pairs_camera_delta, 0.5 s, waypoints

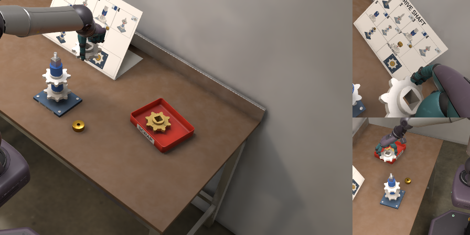R -302 -234 1583, -15 67 73, 22 -69 69, 75, tips 15 3 124, 23 90 125, 7 96 125, -10 43 56, -22 42 51. Camera 1320, 15 -67 -73

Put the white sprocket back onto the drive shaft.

position x=-101 y=-19 z=-3 rotation rx=-0.2 ry=+0.3 rz=+0.4 grip=-15 thumb thumb_x=+1 thumb_y=+22 thumb_z=+0 index index_x=+1 index_y=-8 index_z=+0 middle middle_x=-1 middle_y=-12 middle_z=-1 ring ring_x=+0 ring_y=-1 ring_z=+0 little little_x=+0 little_y=+0 little_z=+0
